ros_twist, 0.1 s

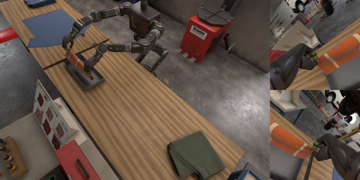R 752 -154 178, 23 -5 -97, 97 7 22, 5, tips 16 39 123, 21 59 125, 4 58 125, -12 54 122, -28 56 109. L 746 175 177, 22 1 -97, -97 2 -22, 1, tips 16 -43 122, 21 -59 125, 4 -58 124, -12 -53 122, -28 -56 109. Base. Camera 1050 1012 1095, -42 -42 -81, -76 65 6

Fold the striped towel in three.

right_twist: {linear: {x: 0.042, y: -0.005, z: -0.047}, angular: {x: 0.00, y: -0.06, z: 0.01}}
right_gripper: {position: 0.000}
right_thumb: {thumb_x: 0.000, thumb_y: 0.000, thumb_z: 0.000}
right_index: {index_x: 0.000, index_y: 0.000, index_z: 0.000}
right_middle: {middle_x: 0.000, middle_y: 0.000, middle_z: 0.000}
right_ring: {ring_x: 0.000, ring_y: 0.000, ring_z: 0.000}
right_little: {little_x: 0.000, little_y: 0.000, little_z: 0.000}
left_twist: {linear: {x: 0.048, y: 0.000, z: -0.047}, angular: {x: 0.06, y: -0.14, z: -0.02}}
left_gripper: {position: 0.000}
left_thumb: {thumb_x: 0.000, thumb_y: 0.000, thumb_z: 0.000}
left_index: {index_x: 0.000, index_y: 0.000, index_z: 0.000}
left_middle: {middle_x: 0.000, middle_y: 0.000, middle_z: 0.000}
left_ring: {ring_x: 0.000, ring_y: 0.000, ring_z: 0.000}
left_little: {little_x: 0.000, little_y: 0.000, little_z: 0.000}
cmd_vel: {linear: {x: 0.000, y: 0.000}, angular: {z: 0.00}}
